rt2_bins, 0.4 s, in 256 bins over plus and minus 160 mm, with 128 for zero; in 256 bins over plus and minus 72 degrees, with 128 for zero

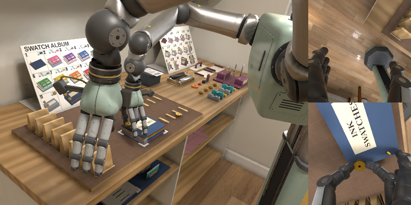R 521 -42 69, -1 0 -100, -71 70 0, 20, tips 0 -20 144, 23 81 144, 0 18 146, -23 85 142. L 494 404 269, 0 0 -100, 0 -100 0, 126, tips 0 76 145, 23 -74 147, 0 -74 147, -23 -74 147. Base. Camera 355 875 610, 8 -90 -43, -98 -16 14

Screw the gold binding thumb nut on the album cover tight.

0 128 128 128 127 128 44 245 128 125 129 128 130 127 128 133 129 128 125 129 128 128 128 128 128 128 0 128 128 128 128 128 128 128 128 128 128 128 128 128 128 128
